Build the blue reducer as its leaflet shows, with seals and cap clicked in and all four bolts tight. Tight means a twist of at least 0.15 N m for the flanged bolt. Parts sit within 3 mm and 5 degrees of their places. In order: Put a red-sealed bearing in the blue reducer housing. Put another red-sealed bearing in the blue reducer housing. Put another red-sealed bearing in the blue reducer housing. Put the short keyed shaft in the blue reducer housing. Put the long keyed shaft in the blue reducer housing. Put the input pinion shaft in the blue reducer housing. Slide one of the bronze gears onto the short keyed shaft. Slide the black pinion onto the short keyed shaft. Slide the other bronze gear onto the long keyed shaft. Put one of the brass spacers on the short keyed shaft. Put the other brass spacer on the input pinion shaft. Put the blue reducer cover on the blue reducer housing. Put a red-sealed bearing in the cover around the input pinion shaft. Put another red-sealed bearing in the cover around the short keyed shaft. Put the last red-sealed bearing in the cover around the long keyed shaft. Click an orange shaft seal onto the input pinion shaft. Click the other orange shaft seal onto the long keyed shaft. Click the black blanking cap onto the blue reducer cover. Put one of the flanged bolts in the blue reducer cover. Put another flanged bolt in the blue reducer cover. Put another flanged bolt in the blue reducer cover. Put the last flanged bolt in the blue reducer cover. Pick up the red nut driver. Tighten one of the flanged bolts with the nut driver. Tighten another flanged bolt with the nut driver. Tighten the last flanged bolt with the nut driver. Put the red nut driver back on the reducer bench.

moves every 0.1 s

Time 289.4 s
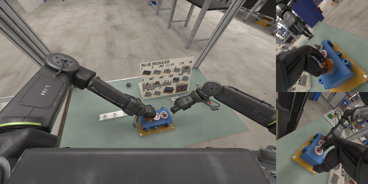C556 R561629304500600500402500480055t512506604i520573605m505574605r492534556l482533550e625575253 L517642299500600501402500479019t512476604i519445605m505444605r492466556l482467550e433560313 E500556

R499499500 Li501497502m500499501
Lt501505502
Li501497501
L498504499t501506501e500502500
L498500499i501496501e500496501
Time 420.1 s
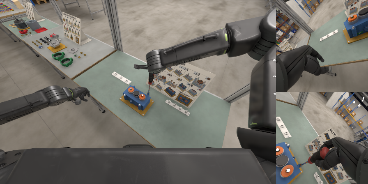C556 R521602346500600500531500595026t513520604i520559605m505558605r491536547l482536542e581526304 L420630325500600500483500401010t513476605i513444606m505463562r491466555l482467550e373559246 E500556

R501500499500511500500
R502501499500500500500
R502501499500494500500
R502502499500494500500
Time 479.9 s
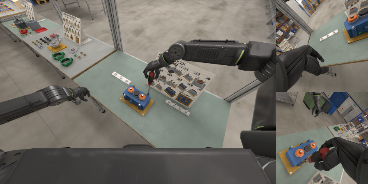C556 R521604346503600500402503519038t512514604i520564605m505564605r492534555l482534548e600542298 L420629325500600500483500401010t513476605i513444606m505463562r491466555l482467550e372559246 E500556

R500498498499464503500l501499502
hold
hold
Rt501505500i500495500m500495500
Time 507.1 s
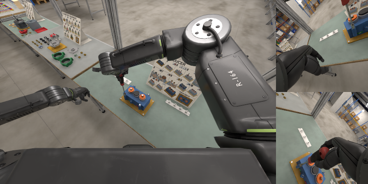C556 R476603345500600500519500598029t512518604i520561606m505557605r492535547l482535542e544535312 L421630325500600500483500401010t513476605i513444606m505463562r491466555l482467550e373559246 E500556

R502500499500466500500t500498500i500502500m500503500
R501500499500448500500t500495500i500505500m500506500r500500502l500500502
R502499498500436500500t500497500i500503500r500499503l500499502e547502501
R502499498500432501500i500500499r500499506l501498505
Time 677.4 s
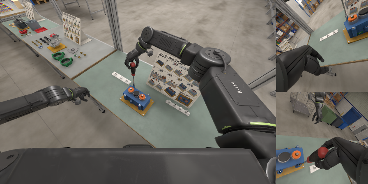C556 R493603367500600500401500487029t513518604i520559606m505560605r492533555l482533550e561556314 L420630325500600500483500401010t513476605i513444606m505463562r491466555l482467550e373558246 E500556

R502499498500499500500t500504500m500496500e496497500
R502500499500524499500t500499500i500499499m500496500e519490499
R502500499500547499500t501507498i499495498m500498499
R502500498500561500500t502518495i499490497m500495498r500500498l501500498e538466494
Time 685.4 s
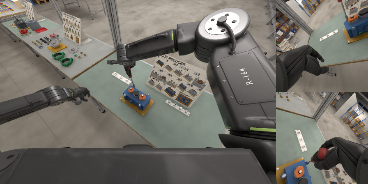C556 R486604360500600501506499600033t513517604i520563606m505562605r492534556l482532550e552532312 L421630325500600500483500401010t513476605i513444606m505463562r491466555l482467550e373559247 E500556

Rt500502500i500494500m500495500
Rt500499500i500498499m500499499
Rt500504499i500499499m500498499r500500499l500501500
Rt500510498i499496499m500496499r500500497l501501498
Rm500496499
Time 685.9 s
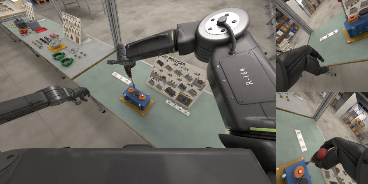C556 R486604360500600501506499600027t513519604i520558605m505559606r492534555l482533549e552532312 L421630325500600500483500401010t513476605i513444606m505463562r491466555l482467550e373559247 E500556

Ri499495499m500494498r500500497l501500498
Rt501506499i500497499m500496499l500500498
Rr500500498l500500498
Rr500500498l500500498
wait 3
R502499499r500501499l500501499
hold
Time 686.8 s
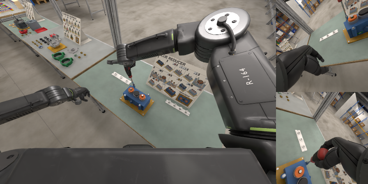C556 R486604360500600501506499600026t513519604i520557605m505559605r492534550l482534545e552532312 L421630325500600500483500401010t513476605i513444606m505463562r491466555l482467550e373559247 E500556

hold
R504499501t501510498i499495499m500494498
R507499504t501515496i499493498m500492497r499501499
R509499506t501516496l500501499
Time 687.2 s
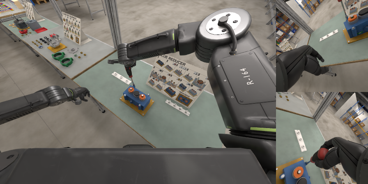C556 R487604361500600501506499600025t513520604i520557605m505558605r492535549l482534544e553532312 L421630325500600500483500401010t513476605i513444606m505463562r491466555l482467550e373559247 E500556

R509498507i499492498m500492497r500501498
R509498507
R509498507l500500499
R510498507
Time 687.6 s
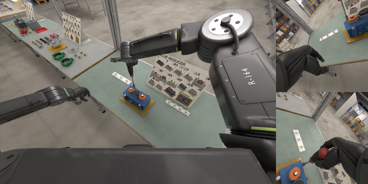C556 R490603364500600500506500600025t513520604i520557605m506558605r492536547l482535543e554533312 L421630325500600500483500401010t513476605i513444606m505463562r491466555l482467550e373559247 E500556

R510498507
R510499507
R509499507
R507499505
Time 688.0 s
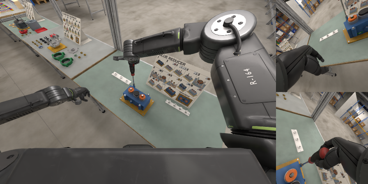C556 R492603367500600500506500600025t513520604i520557605m506558605r492536547l482535543e556533312 L421630325500600500483500401010t513476605i513444606m505463562r491466555l482467550e373559247 E500556

Rt501511498i499494499m499494498
Rt500504499i500498499m500498499
R501499499500501500500t500499500i500501500m500501500
R501499499500500500500t500498500
Rt500502500i499499500m500498499r500498508l501498507
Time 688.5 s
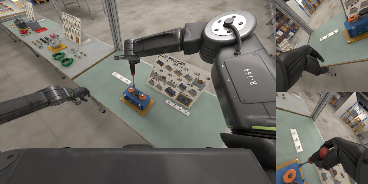C556 R493603367500600500507500600028t513519604i520559605m505559605r492536547l482535543e556533312 L421630325500600500483500401010t513476605i513444606m505463562r491466555l482467550e373558247 E500556

Rt500509499i499496500m500495499r500498507l501498506
Rt501515497i499493499m500493498r500500503l500499503
Rt501517496i499492498m500492498r500500498l500500498
Ri499491497m500491497
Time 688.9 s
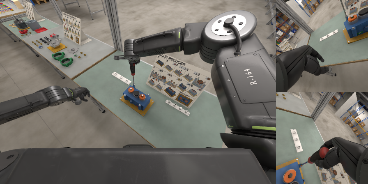C556 R493603367500600500506500600025t513521604i520558606m505558605r492534552l482533547e557533312 L421630325500600500483500401010t513476605i513444606m505463562r491466555l482467550e373558247 E500556

Rt501517495i499490497r500500498
Rr500500498l501501498
Rt502518495m499491497r500500498
Rr500500498l500501498
Rt502519495r500501498
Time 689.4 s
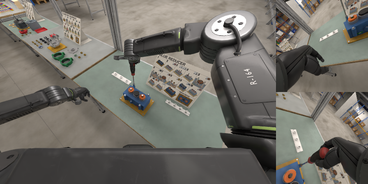C556 R493603367500600500506500600024t513521604i520557605m505557605r492534549l482534544e557533312 L421630325500600500483500401010t513476605i513444606m505463562r491466555l482467550e373558247 E500556

Rt502520494
R501500498500499500500t501510498i499495499m500495499
R501500498500497500500t500499500i500499500m501500500r500499501l500500501
R502500498500495500500i500501500m500501500
R502500499500494501500t500499500i500502500m500502500
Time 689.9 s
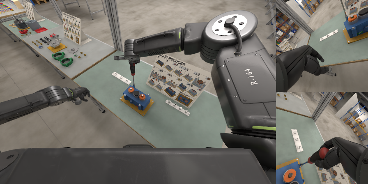C556 R493603367500600500505500600026t513519605i520558605m505558606r492534549l482534544e557534312 L421630325500600500483500401010t513476605i513444606m505463562r491466555l482467550e373559247 E500556

R501500499500485501500t500499500i500502500m500502500e510499499
R501500499500469500500t500498500i500503500m500503500
R501499499500454500500t500496500i500504500m500504500r500500502l501499502
R502499499500444500500l500499503
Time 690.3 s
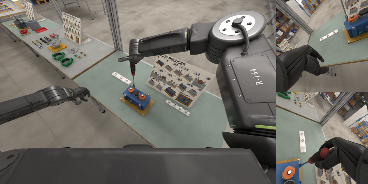C556 R493603367501600499476501597032t513517604i520562605m505562606r492534550l482534545e563534312 L421630325500600500483500401010t513476605i513444606m505463562r491466555l482467550e373558247 E500556

R502499499501441501500i500502500r499501504l500499503e530520499
R502498500501440502500r500500503l500500503
R501498500501440502500r500500503l500499502
R500498500501440502500l500500501
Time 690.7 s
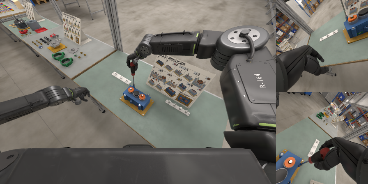C556 R493603367502600499421502561036t513515604i520564605m505564606r492534554l482533549e571542312 L420630325500600500483500401010t513476605i513444606m505463562r491466555l482467550e372558247 E500556

R501498499500440502500r500500502l500500501
R501499499500440502500
R501499498500448503500t500505500i500495500m500494500
R500499497500464502500
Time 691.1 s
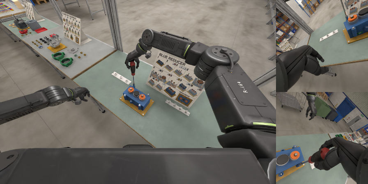C556 R493603367501600500400501501034t513516605i520563605m505562606r492534556l482533550e564555313 L420630325500600500483500401010t513476605i513444606m505463562r491466555l482467550e373558246 E500556

R500499497500480501500t500505500i500495500m500494500
R501499497500489500500t500499500i500497500m500495500
R502500498500506500500t501509498i499495499m500496498r500500499e504495500
R502500499500531499500t501520494i499491497m500492496r500500497l500500498
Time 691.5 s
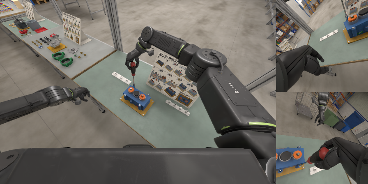C556 R493603367500600500402500483028t513517605i520559606m505557606r492534556l482533550e560556314 L421630325500600500483500401010t513476605i513444606m505463562r491466555l482467550e373558246 E500556

R502500499500553499500t502528490i499488496m500490495l501500498
R502499498501563500500t502526491r500500497
R502498497501565502500t503526492i498486497m500488496l501501498e520451493
R501498496501563503500r500500498
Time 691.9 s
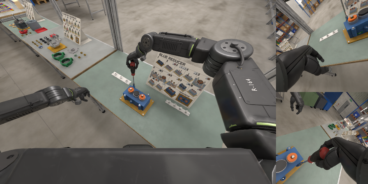C556 R493603368502600500411502545025t512520604i521558605m505557605r492534552l483533547e570547312 L420630325500600500483500401010t513476605i513444606m505463562r491466555l482467550e372558247 E500556

R500499497501562502500t504526491r500500498l500500498e489459496
R500499497501564502500
R500499499501569501500t504524492i498487496m499489496r500500498l500500498
R501499500502572500500t504523493i498488496r500500498e454491503
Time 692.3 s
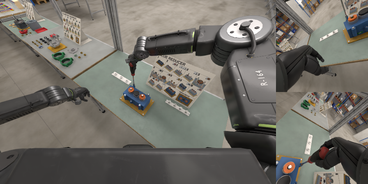C556 R493603367500600498463502593025t512520604i520558606m506556605r492534550l482533545e565535312 L420630325500600500483500401010t513476605i513444606m505463562r491466555l482467550e373559247 E500556

R501499500502573500500t504522493m499490496l500501498e444494502
R501499499502556499500r499501499
R500499498502533499500t503524492i498487497m500489496
R501499498501514499500t503526491i498486496r500501499l500501499
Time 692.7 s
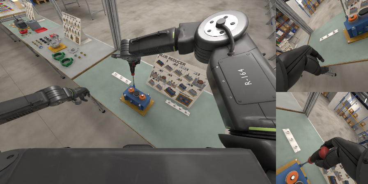C556 R493603367499600500525501597025t513520604i520558605m505556605r492534548l482534543e552533312 L421630325500600500483500401010t513476605i513444606m505463562r491466555l482467550e373559247 E500556

Rr500501499
Rr500501499
Rt503525491
R500499499500499500500t502516496i499491498m500493498
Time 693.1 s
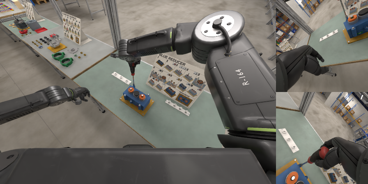C556 R493603367500600500532500595024t513520604i520558605m505556605r492535547l482535543e550534312 L421630325500600500483500401010t513476605i513444606m505463562r491466555l482467550e373559247 E500556

R500499499500497500500t500503500i500499500m500499500e498497499
R500499499500496500500t500499500i500501500m500501500e500497499
R501499499500495500500t500499500i500502500m500501500
R502500499500487500500t500499500i500502500m500502500
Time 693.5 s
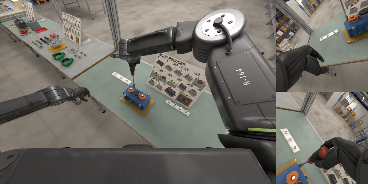C556 R493603367500600500528500596029t513518605i520560606m505558606r492535547l482535543e551533312 L421630325500600500483500401010t513476605i513444606m505463562r491466555l482467550e373559247 E500556

R502500499500468500500t500498500i500502500m500503500e529508502
R502500498500450500500t500495500i500505500m500506500r500499502l500499502
R502499498500438501500t500496500i500503500r500499503
R503499498500433501500t500498500r500499506l500498505
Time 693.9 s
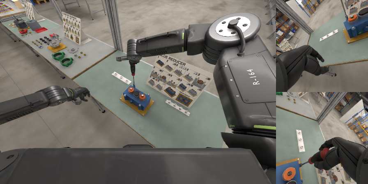C556 R493604367501600499483501599037t513514605i521565606m505563606r492534549l482534544e562535312 L421630325500600500483500401010t513476605i513444606m505463562r491466555l482467550e373559247 E500556

R502498499501434501500l500500503
R501498500501435502500l500500502
R501498501501436502500r500500502l500500501
R501498501501435502500t500501500i499499500r500500502l500500501
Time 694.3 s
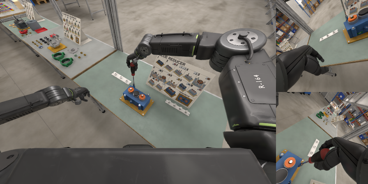C556 R493603367502600499421502562038t513514605i520565606m505564606r492534554l482534547e571544312 L420630325500600500483500401010t513476605i513444606m505463562r491466555l482467550e373558247 E500556

R501499500500433502500l500500501
R501499498500434503500t500503500i500496500m500497500r500500501l501499502e461531507
R500499497500450503500t500505500i500494500m500494500
R500498497500469503500t500505500i500494500
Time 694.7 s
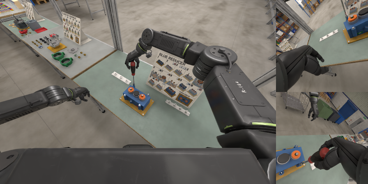C556 R493603367501600500400501496032t513517605i520561606m505561606r492534555l482533549e563554313 L420629325500600500483500401010t513476605i513444606m505463562r491466555l482467550e373558246 E500556

R500498497500484502500t500505500i500494500m500494500
R502499498500495500500t499500500i500498500m500498500
R502500499500518500500t501510498i499494498m500496498r500500499
R502500499500543499500t502520494i499489496m500492496r500500497l500500498e535482496
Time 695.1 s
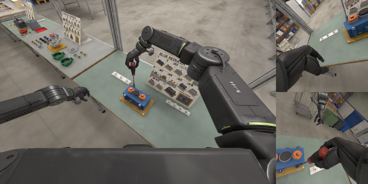C556 R493602367500600500401500487025t512519605i520558606m505556605r492534555l482533550e561555314 L421629325500600500483500401010t513476605i513444606m505463562r491466555l482467550e373558246 E500556

R502499499500559499500t503527490i498486495m499489495
R502499497501565501500t503525491l501500498
R501499496501564502500t504525491i498485496m499489496r500500498l501501498e508446493
R500499496501563503500m500489496r500500498e493451494
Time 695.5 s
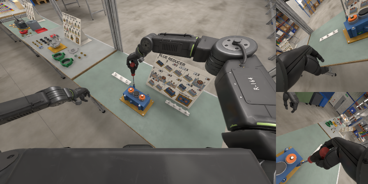C556 R493604367502600500415502553022t512521604i520557605m504555604r492534552l483533547e570544312 L420630325500600500483500401010t513476605i513444606m505463562r491466555l482467550e372559247 E500556

R500499497501563502500r500500498l500500498e479463497
R501499498501566501500e474484501
R501499500501570501500t504522493i498486496m500491497r500500498l500500498
R501499500502573500500t504520493i498487496m500492497r500500498
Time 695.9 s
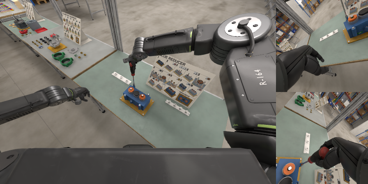C556 R493604367500600498472502596022t512521604i521557605m505555604r492534550l482533545e564535312 L420630325500600500483500401010t513476605i513444606m505463562r491466555l482467550e373559247 E500556

R501498500502566500500t504519494i498488496e448499502
R500498498502545499500t503518495i498488497m500493498r500501498l500501499
Ri498489497
Rt503519495
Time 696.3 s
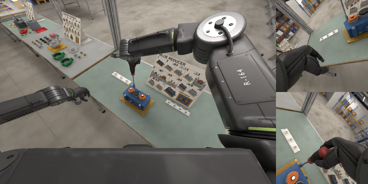C556 R493603367499600500530500596023t512520604i521557606m506555605r492534548l482534543e552534312 L421630325500600500483500401010t513476605i513444606m505463562r491466555l482467550e373558247 E500556

Rt503518495m499494498r499501499l500501499
hold
Rt503515496i498491497m500495498
R501499499500498500500t501506499i499496499m500498499
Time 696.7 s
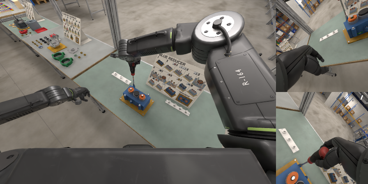C556 R493603367500600500532500595023t512521604i520557606m505555605r491535547l482535543e550534312 L421630325500600500483500401010t513476605i513444606m505463562r491466555l482467550e373558247 E500556

R500499499500497500500t500499500i501500500m501500500r501499500l500499501
R501499499500495500500t500499500i500501500m500501500
R502500499500493500500t500499500i500502500m500502500
R502500499500478500500t500498500i500502500m500503500
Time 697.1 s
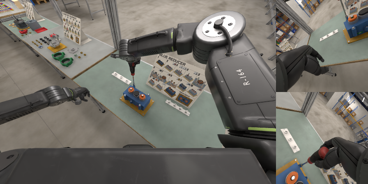C556 R493603367500600500527500596027t512518605i520559606m505557605r492534547l482534543e552534312 L421630325500600500483500401010t513476605i513444606m505463562r491466555l482467550e373558247 E500556

R502500499500459500500t500496500i500504500m500505500r500500501e532500499
R501499498500443500500t500495500i500505500m500506500l501499503
R502499498500434501500t500497500r499500504e543507498
R502499498500433501500t500499500r499499504
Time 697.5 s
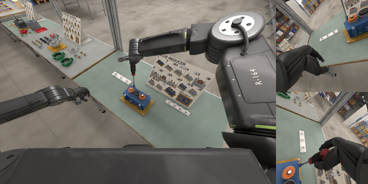C556 R493603367501600499474501597037t512514605i520564606m505563605r492534549l482533546e563534312 L421629325500600500483500401010t513476605i513444606m505463562r491466555l482467550e373558247 E500556

R502498499501434502500i499500500r499501504l500500503
R501498500501436502500r500500504
R501498501501435502500r500500504l500500502
R501498501501434502500t500501500
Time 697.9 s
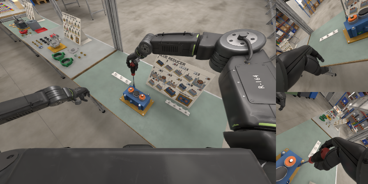C556 R493604367502600500416502555037t512514605i520564606m505563605r492534554l482533549e571544312 L420630325500600500483500401010t513476605i513444606m505463562r491466555l482467550e373558247 E500556

R501499499500432502500l500500501
R500499497499441503500t500505500i500494500m500496501
R500499496499459503500t500505500
R500499497500477502500t500505500i500494500m500495500
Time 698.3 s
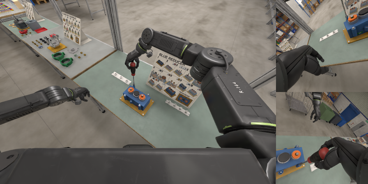C556 R493603367500600500400500491031t512517605i520560606m505561606r491534556l482533550e561556313 L420630325500600500483500401010t513476605i513444606m505463562r491466555l482467550e373558246 E500556

R501499497500488501500t500499500i500498500m500494500
R502500498500506500500t501509498i500494498m500496498r500500499e505496499
R502500499500532499500t502520495i499489497m499493497r500500497l501500498
R502500499500553499500t503528491i499486496m499490495
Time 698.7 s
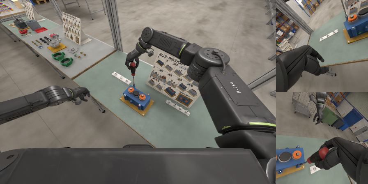C556 R493603367501600500400501493026t512519604i520559605m505556604r491534554l482533549e562555314 L421629325500600500483500401010t513476605i513444606m505463562r491466555l482467550e373558246 E500556

R502499498501563500500i498486496
R501499497501565502500t504527491i498484496m500489496r500500498l500500498e520452493
R500499496501563503500t504526491r500500498
R500499497501562503500r500500498l500500498e489460497
